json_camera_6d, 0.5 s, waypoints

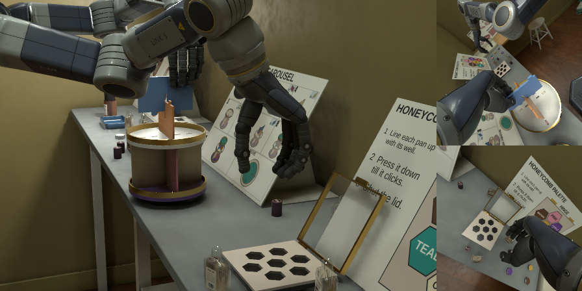R 64 28 805, -16 97 19, 91 8 40, 40, tips 15 19 124, 21 74 125, 4 74 126, -13 75 122, -28 77 110. L -92 -137 1199, -3 97 24, -20 -24 95, 0, tips 15 -39 125, 21 -54 126, 5 -52 124, -13 -50 121, -28 -50 110. Base. Camera 431, 0 -97 -25
{"right": {"position": [0.064, 0.028, 0.805], "rotation": [-0.368, -0.236, 0.899, 0.915, 0.080, 0.396], "gripper": 0.040, "thumb": [0.015, 0.019, 0.124], "index": [0.021, 0.074, 0.125], "middle": [0.004, 0.074, 0.126], "ring": [-0.013, 0.075, 0.122], "little": [-0.028, 0.077, 0.110]}, "left": {"position": [-0.092, -0.137, 1.199], "rotation": [-0.979, 0.017, -0.204, -0.202, -0.242, 0.949], "gripper": 0.000, "thumb": [0.015, -0.039, 0.125], "index": [0.021, -0.054, 0.126], "middle": [0.005, -0.052, 0.124], "ring": [-0.013, -0.050, 0.121], "little": [-0.028, -0.050, 0.110]}, "base": [0.000, 0.000, 0.000]}

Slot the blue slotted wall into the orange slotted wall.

{"right": {"position": [0.064, 0.028, 0.805], "rotation": [-0.368, -0.236, 0.899, 0.915, 0.079, 0.395], "gripper": 0.039, "thumb": [0.015, 0.019, 0.124], "index": [0.021, 0.074, 0.125], "middle": [0.004, 0.074, 0.125], "ring": [-0.013, 0.075, 0.122], "little": [-0.028, 0.077, 0.110]}, "left": {"position": [-0.092, -0.123, 1.203], "rotation": [-0.979, 0.018, -0.204, -0.202, -0.242, 0.949], "gripper": 0.000, "thumb": [0.015, -0.052, 0.120], "index": [0.020, -0.044, 0.122], "middle": [0.004, -0.050, 0.123], "ring": [-0.012, -0.047, 0.120], "little": [-0.028, -0.050, 0.110]}, "base": [0.000, 0.000, 0.000]}
